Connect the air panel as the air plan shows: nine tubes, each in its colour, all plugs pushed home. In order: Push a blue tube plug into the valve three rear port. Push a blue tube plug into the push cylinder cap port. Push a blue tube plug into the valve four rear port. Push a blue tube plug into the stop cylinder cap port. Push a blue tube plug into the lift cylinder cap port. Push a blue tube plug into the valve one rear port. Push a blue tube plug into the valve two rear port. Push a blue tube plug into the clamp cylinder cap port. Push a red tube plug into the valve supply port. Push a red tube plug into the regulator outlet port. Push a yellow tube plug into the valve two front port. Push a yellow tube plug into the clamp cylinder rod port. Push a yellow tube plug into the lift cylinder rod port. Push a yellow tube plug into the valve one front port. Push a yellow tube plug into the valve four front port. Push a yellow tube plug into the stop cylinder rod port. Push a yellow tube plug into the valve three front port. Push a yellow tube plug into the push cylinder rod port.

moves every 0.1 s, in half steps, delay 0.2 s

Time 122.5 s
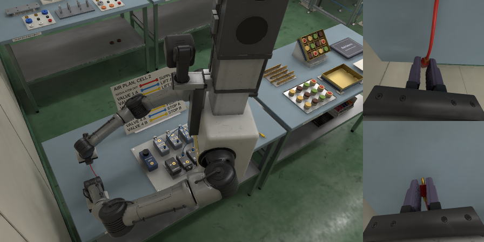C549 R395845472492598521593500537014e461778509 L424844399508597479593500536014e458752355

R509466481467500486500 L493466519534500512500e511482449
R507462480468500488500 L493462520532500512500
R505456480466500488500 L491456521533500514500
R507450480465500486500 L493450520535500514500
R509440479467500486500 L493442520534500512500
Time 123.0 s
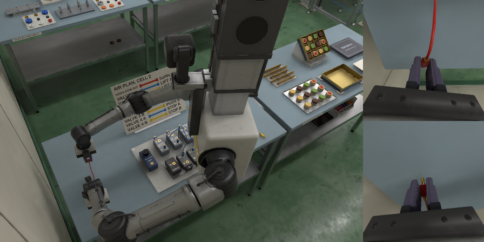C549 R397835467504599490593500537014e463777516 L422834404496599510593500536014e461748340

R509430479468500488500e499488521 L492432523532500512500
R513420486470502487500 L498422530530500513500
R521416494472506489500 L513420540527502509500e511476470
R533432514480512493500 L537436554520504507500
R544454534486516495500 L555456568516506504500
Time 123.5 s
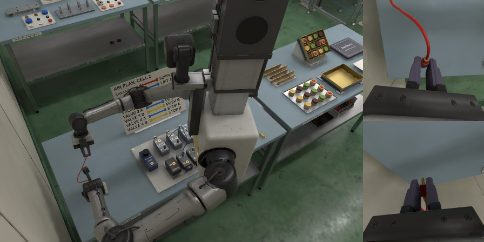C549 R400816462515591460593500536014e463775522 L421815411484591539593501536014e466744328

R550472547491518496500 L567472573511508501500
R550480549493518498500 L571480572506508500500
R549486551495518497500 L573486572504508501500
R549490553496520499500 L573490574502508501500
R549492553498520499500 L573494572502508501500e482518548
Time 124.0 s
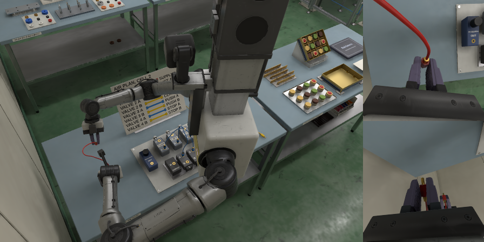C549 R413805472510585449598500520014e474776538 L438805430484585550595500530014e465743329

R547494554498520499500 L572496570502508499500
R544496550498518499500 L569496564502506499500
R541500545500516500500 L563496560502506499500
R535500536500514500500 L552498548500506500500
R527500530500510500500 L539500537500504500500
